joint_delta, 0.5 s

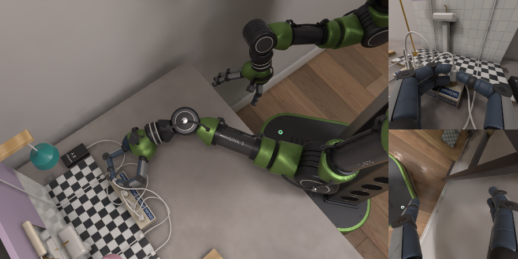R joints -23 -15 118 19 -110 30, 375 -61 677, 43 18 -88, 90 -14 41, 126, tips 0 -75 146, 12 74 147, -12 74 147. L joints -10 4 90 -73 -41 166, 629 336 826, 34 93 -13, 93 -35 -5, 8, tips 0 13 129, 12 -12 130, -12 -11 131. Torso joints 496. Camera 379 499 1684, 9 -37 -92, -98 -20 -2

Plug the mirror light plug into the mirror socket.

R500501500500500500500 L501501489490504513492t500498498i500503498m500503499
